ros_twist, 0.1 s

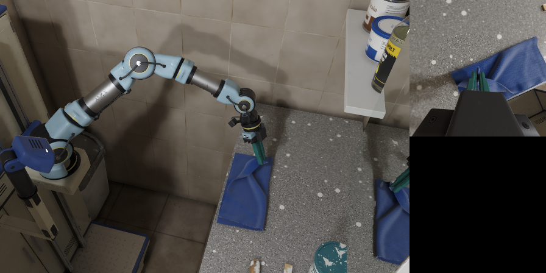R 374 -816 985, -21 -37 -90, -89 45 2, 6. Camera -525 -834 2045, 66 17 -73, 26 -97 1

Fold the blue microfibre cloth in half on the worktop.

twist: {linear: {x: -0.023, y: -0.099, z: 0.000}, angular: {x: 0.11, y: -0.03, z: 0.49}}
gripper: {position: 0.007}
